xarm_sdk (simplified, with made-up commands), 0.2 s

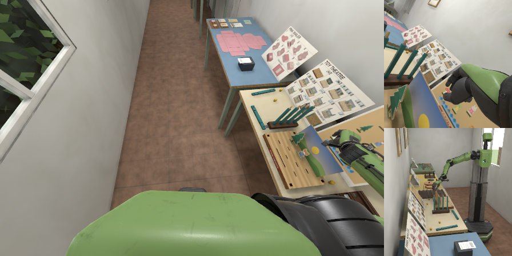R 414 -697 1006, 25 -30 -92, 69 -61 39, 18, tips 15 43 123, 21 78 126, 4 74 126, -9 33 67. Base. Camera 118 2 1593, 51 2 -86, 3 -100 0
arm.set_servo_cartesian([414.0, -697.2, 1006.4, 157.2, 3.2, 47.1])
arm.set_gripper_position(157)
arm.move_thumb(15.5, 43.0, 123.4)
arm.move_index(21.1, 77.6, 125.5)
arm.move_middle(3.7, 73.8, 125.6)
arm.move_ring(-9.3, 32.8, 67.2)
base.move(0.0, 0.0, 0.0)

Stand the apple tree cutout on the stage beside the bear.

arm.set_servo_cartesian([383.0, -740.4, 1003.6, 157.7, 3.5, 46.9])
arm.set_gripper_position(158)
arm.move_thumb(15.4, 42.4, 123.2)
arm.move_index(21.1, 77.3, 125.7)
arm.move_middle(3.7, 73.9, 125.5)
arm.move_ring(-9.2, 32.9, 67.2)
